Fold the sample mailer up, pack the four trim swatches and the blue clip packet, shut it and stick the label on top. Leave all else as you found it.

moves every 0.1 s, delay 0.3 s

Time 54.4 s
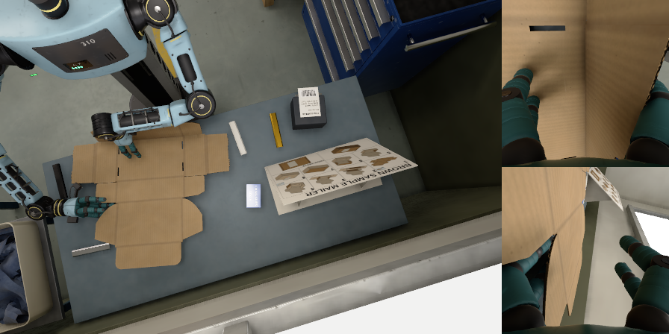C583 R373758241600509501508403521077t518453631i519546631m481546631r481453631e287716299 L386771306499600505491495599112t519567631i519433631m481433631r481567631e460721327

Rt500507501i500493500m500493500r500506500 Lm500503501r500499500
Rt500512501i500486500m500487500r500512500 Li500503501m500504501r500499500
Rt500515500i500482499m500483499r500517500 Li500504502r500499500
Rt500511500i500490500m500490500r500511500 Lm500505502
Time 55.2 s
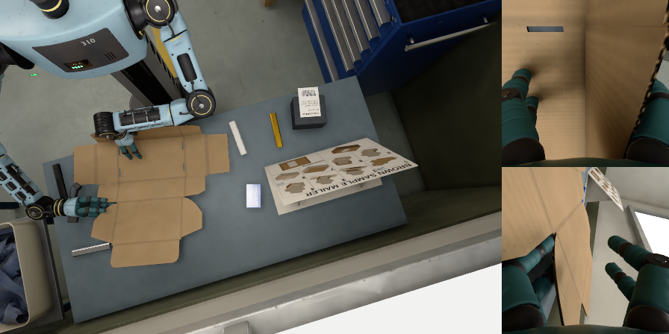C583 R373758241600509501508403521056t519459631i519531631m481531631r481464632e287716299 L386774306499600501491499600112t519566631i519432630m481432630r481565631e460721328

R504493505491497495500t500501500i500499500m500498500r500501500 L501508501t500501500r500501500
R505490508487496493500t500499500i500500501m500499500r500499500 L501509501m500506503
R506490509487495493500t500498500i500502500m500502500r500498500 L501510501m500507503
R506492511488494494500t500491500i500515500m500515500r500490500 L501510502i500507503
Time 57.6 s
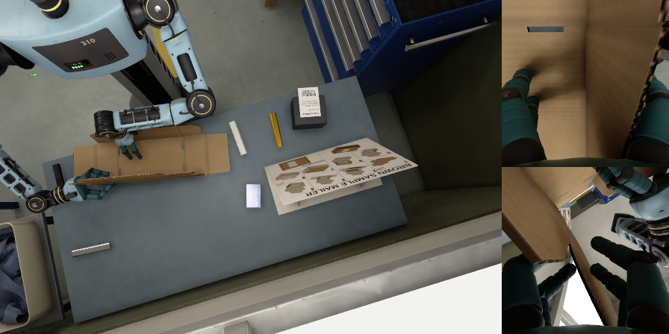C583 R375750265593508535474449582027t519472631i519515630m481514629r481479630e282715302 L386774306500600499490501600112t519566631i519433631m481433631r481565631e460721328

Ri500502500
Rt500501500 Li500512504
Rr500499500 Lm500513504
hold
R501500501499500500500m500501500
R500501504493501500500t500499500i500504501m500505501r500497501
R499502508486501500500t500503500m500504500r500499500 Lm500514505
R498503511481502499500t500504500i500506500m500506500
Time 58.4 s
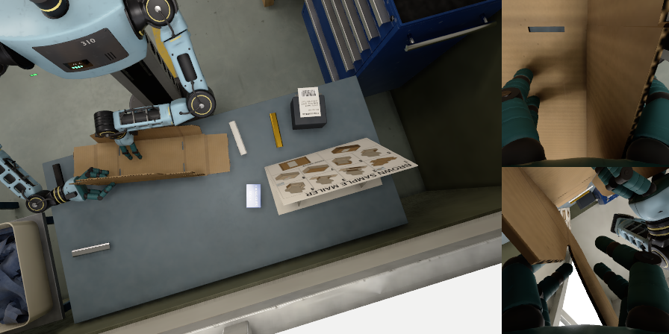C583 R375749265593508535474449582031t518471631i519519631m481518631r481476631e282715302 L386774306500600499490501600112t519566631i519434631m481433631r481567631e460721328

R498504513479502499500t500501500i500499500m500499500r500501500
R498505511480501498500t500503499i500492498m500492498r500506499 Lr500499500
R498506509481500497500t501507498i500486496m500486496r500512497
R498507507483499496500t501513496i500481493m500481493r500518494 Lr500499499
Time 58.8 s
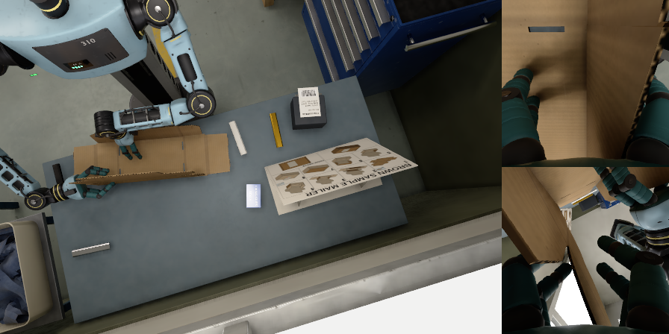C583 R375750267594513532475463589036t518471631i519523631m481523631r481475631e279713305 L386774306500600499490501600112t519566631i519434631m481433631r481566631e460721328

R497507506484499496500t501516496i500481492m500481492r500519493 Li500513504
R497507506484498496500t500510497i500490496m500490496r500510496
R498507505483498496500t500509498i500492498m500492498r500508498 Li500513505
R500507501482498497500t500516495i500487493m500481490r500518492 Lm500515504r500501500
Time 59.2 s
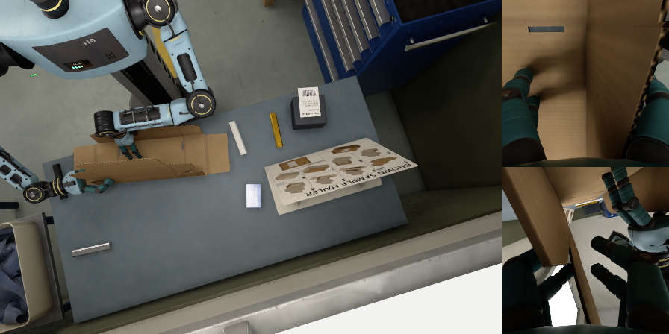C583 R374752270594516529474484595016t519477629i519508627m481509627r481487628e276713308 L386774306500600499490501600112t519566631i519434631m481433631r481565631e460721328

R503506497482499497500t500520492i500481488m500474483r500525486
R503506496486499498500i500481487m500473481r500525485e502501498
R503506498491500499500t500515493i500480486 Li500513504r500500501
R502506500i500480485
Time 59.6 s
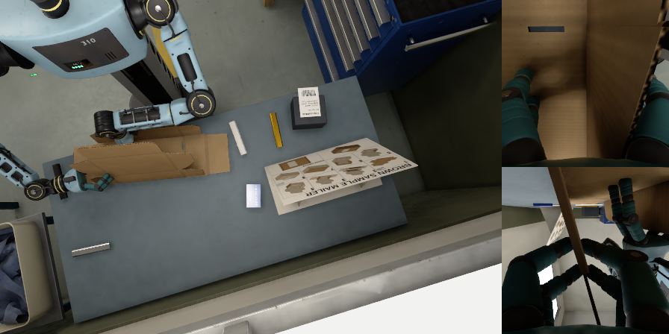C583 R374753271595517528471505596000t519484628i519500624m481505626r481491627e276714309 L386774306500600499491501600112t519566631i519433631m481434631r481566630e460721328

R502506501498501501500
R502507504497501502500r500525485 Li500514504m500515505
R501508508494501502500t500514494m500474481
R501509510493502502500
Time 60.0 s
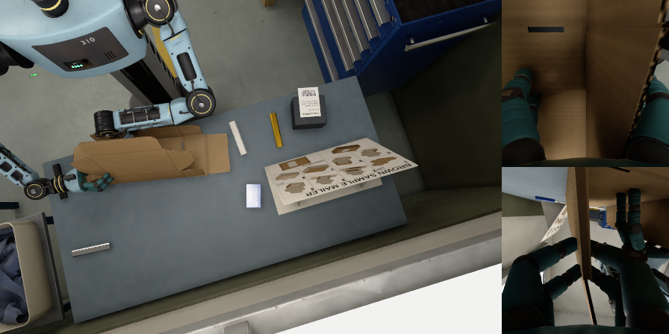C583 R374754271595517526471516594000t519486628i519500624m481504626r481491627e276713309 L386774306499600499490501600112t519566631i519433631m481434631r481566631e460721328

R501510511493502502500
R501510510494503502500t500514494i500479484m500474480 Lm500516505
R501511509494503502500t500516492i500482487m500476483r500526483
hold
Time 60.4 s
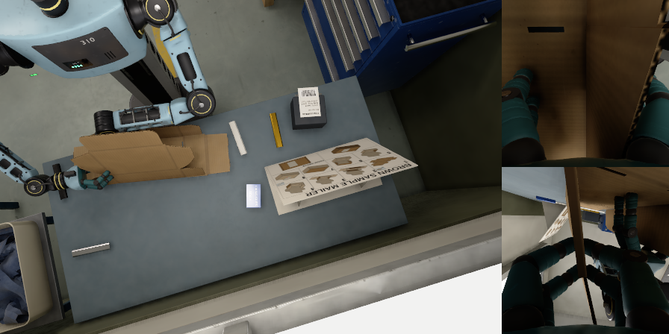C583 R374754273595520523473522594000t518486628i519499624m481504626r481491627e273711311 L386774306500600499490501600112t519566631i519433631m481433631r481566631e460721328

R502508502
Rr500525485 Li500515505
R502506499 Lm500517505
hold
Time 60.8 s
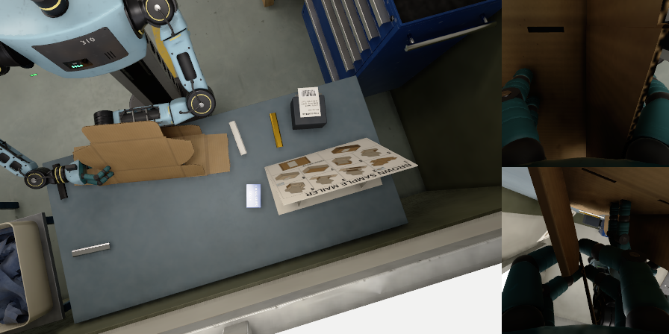C583 R374756276596521519475528593000t518485628i519499624m481504626r481492627e271710313 L386774306500600499490501600112t519566631i519433631m481433631r481566631e460721328

hold
hold
L502506502r500500499
L502503502m500517505
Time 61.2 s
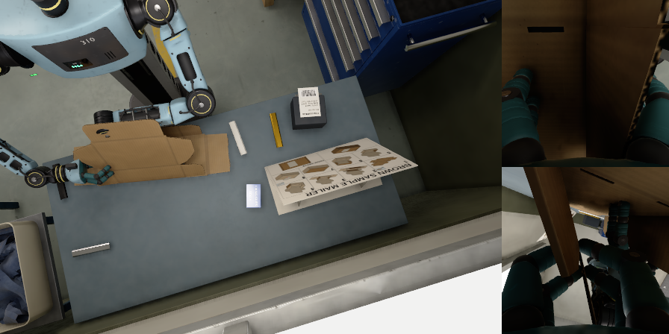C583 R374756277596521519475529593000t518485628i519499624m481504626r481492627e271710313 L386774306500600499490501600112t519566631i519433631m481433631r481566631e460721328

L502501502i500516504
L501499503i500515504
L501499506501500500500
R502506499500500502500 L501499508496500500500i500511503r500500501
R502506501496500501500 L502500510491500499500i500506502m500508503
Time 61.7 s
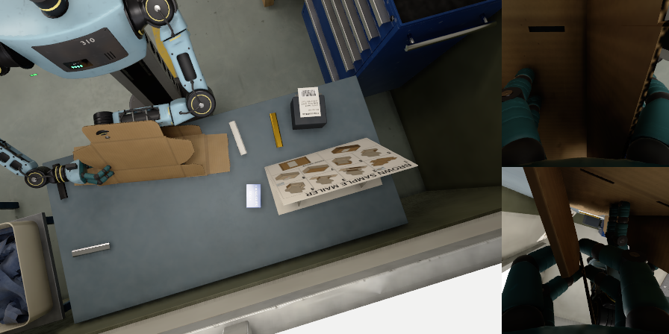C583 R374756277596521519475528593000t518486628i519499624m481504626r481491627e271710313 L386773306500600501491499600112t519566631i519438632m481438632r481566630e460721327

R502506503491499500500 L502500510488500499500i500502501m500503501
R501507505488499500500 L502500510487500499500i500496499m500498500
R501507507486499500500 L501500510486500499500i500490497m500490497
R500508508487500500500 L501500511486500499500i500489497m500488496
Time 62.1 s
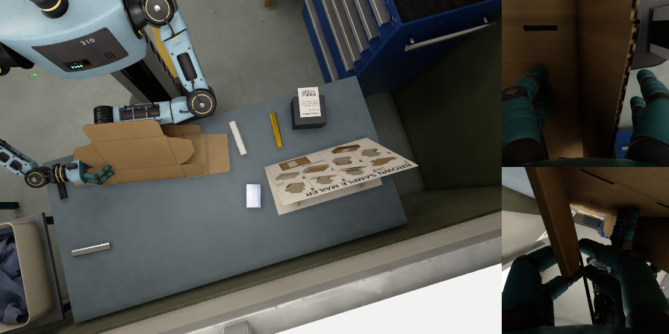C583 R374757277596522519475532591000t518485628i519499624m481504626r481492627e271710314 L387773308501600492491508599103t519566631i519446635m481448636r481566631e461722328

R500509508487500500500 L501500511485499499500i500491497m500489496
R500509508489501500500 L501500511485499499500e499500501
R500509507490501500500 L501500510485499499500e498501500
L501500510486500499500e497501499
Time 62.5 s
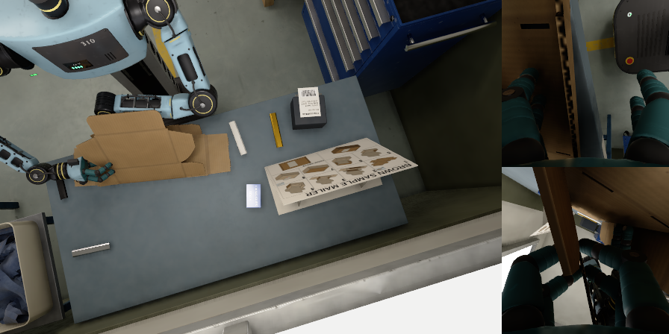C583 R374758279596523516474546585000t518486628i519499624m481504626r481491627e270710316 L387773311502597476491524597112t519566631i519437632m481438633r481566631e462722330

R501505503r500526483 L501500508489500499500
hold
hold
L501500501499500500500
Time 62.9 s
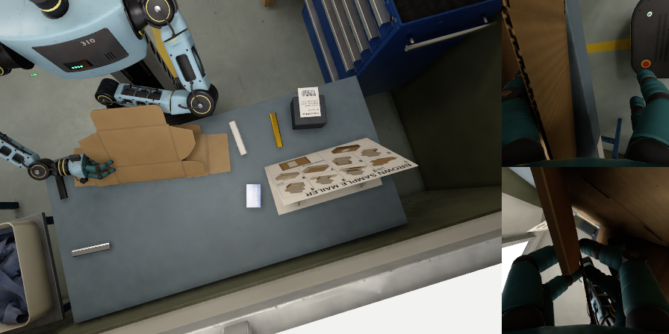C583 R374760281596523514475554581000t518486628i519499624m481504626r481491627e269710317 L387772314503592461490540591112t519566631i519434631m481434631r481566631e462723330

hold
hold
hold
R501503501498500501500
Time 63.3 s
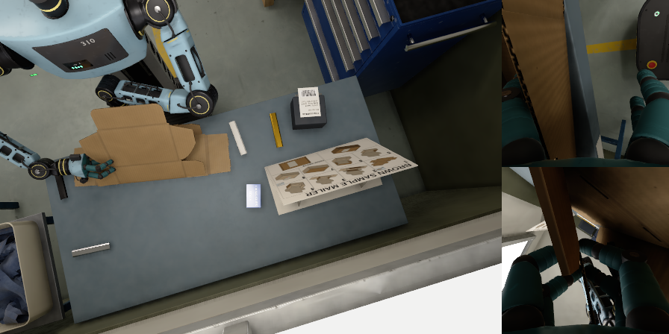C583 R374760281596523514475554580000t518486628i519499624m481504626r481491627e269710317 L387772314504591458491542590112t519566631i519434631m481434631r481566631e461723330

R501504502496500501500
R501506503495500501500
R501506504495501501500
R501505503496501501500
hold
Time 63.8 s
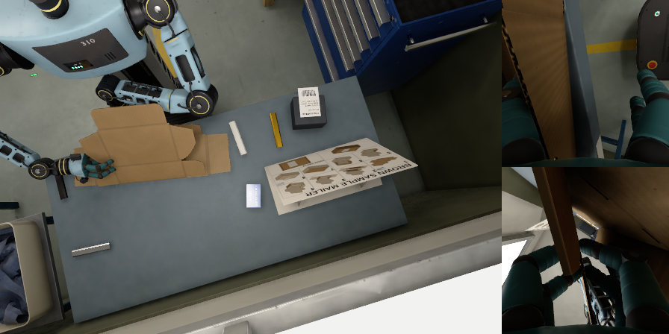C583 R374760281596524513475557578000t518486628i519500624m481504626r481491627e269711318 L387772314504591458491542590112t519566631i519434631m481434631r481566631e461723330

Ri500481486m500478485r500528482
hold
hold
hold
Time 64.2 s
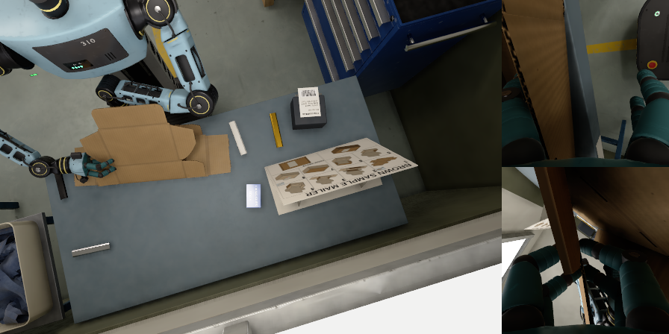C583 R374761282596524512476559577000t518486628i519500624m481503626r481490627e269711319 L387772314504591458491542590112t519566631i519434631m481434631r481566631e461723330

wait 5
R501503500501500501500
R501499497506499501500
R502494492513499502500
R502490487518499502500
R501487483521499503500
R501488482522498503500
R501489481522498502500t500515493m500476483
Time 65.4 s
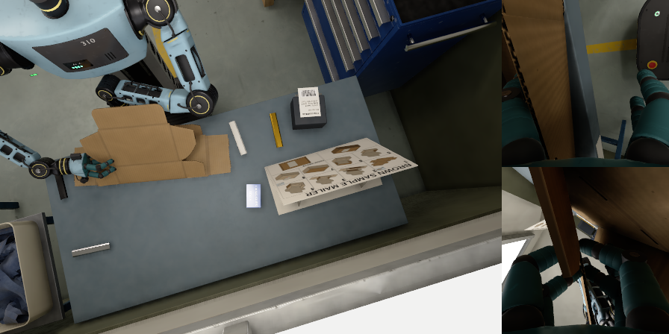C583 R374760280596523515475553581000t518486628i519499624m481504627r481491627e270711316 L387772314504591458491542590112t519566631i519434631m481434631r481566631e461723330

R501491480523498502500
R502492478523499502500
R502494478523499502500
R502496478522499501500
